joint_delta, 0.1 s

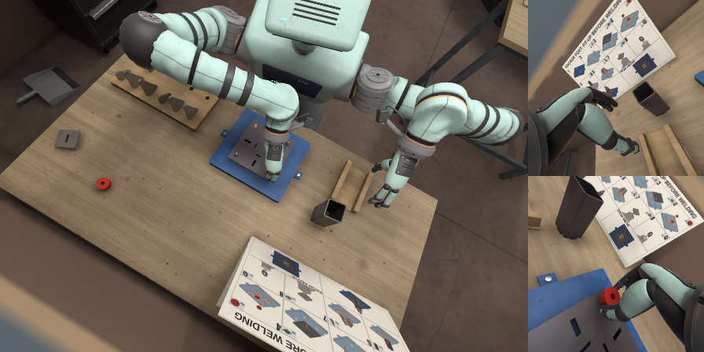R joints 141 44 -89 122 -127 89 -107, 463 40 63, 0 0 -100, 97 23 0, 21, tips 14 17 105, 11 64 106, 5 37 58. L joints 120 103 -52 131 137 -117 104, 449 276 182, 0 0 -100, -99 -13 0, 68, tips 13 1 104, 17 -79 105, 3 -80 105. Torso joints 80. Base. Camera 696 20 690, -32 1 -95, -33 94 12

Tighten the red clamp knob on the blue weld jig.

R500500500500500500500502t490499500i509500500m500500499 L500500500500500500500499t500500500i500500500m500499500 B500500500
